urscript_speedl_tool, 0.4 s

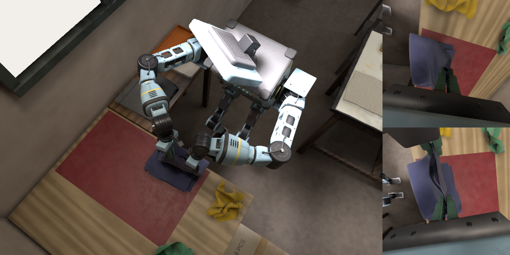R -96 1168 422, 11 94 -33, -48 -24 -84, 6. L 1 1169 366, -19 97 -16, -48 -23 -85, 5. Base. Camera 1364, 0 90 44, 100 0 0

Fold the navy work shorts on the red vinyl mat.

speedl(in_tool([-0.010, -0.059, -0.016, -0.01, -0.01, 0.02]), a=5) # right
rq_move(239) # right
speedl(in_tool([-0.014, -0.055, -0.011, 0.00, 0.00, 0.02]), a=5) # left
rq_move(255) # left
set_base([0.053, 0.002, 0.025])
